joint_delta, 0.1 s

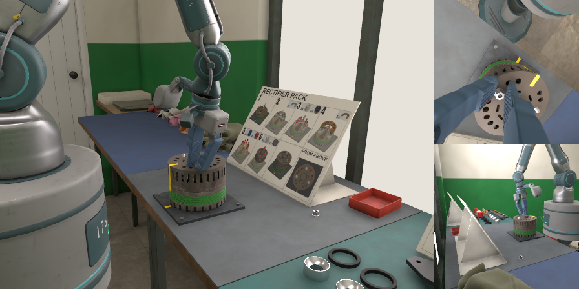R joints -16 26 134 29 30 -49, 358 158 132, -16 20 -97, -62 74 26, 17. Torso joints 255. Camera 328 -632 399, 10 96 -27, 99 -11 0

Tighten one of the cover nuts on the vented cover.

R496507486460521454500
